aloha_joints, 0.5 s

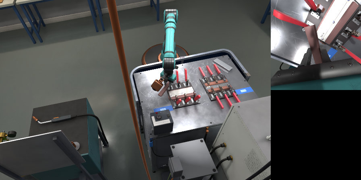R joints 33 21 77 0 83 29, 732 -443 127, 0 0 -100, 88 47 0, 30. Base. Camera 1590 -1019 1340, -60 21 -77, 44 90 -9
[0.583, 0.359, 1.340, 0.000, 1.441, 0.502, 0.27, 0.000, 0.000, 0.000]

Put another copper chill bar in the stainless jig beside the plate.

[0.494, 0.319, 1.389, 0.003, 1.435, 1.005, 0.18, 0.000, 0.000, 0.000]
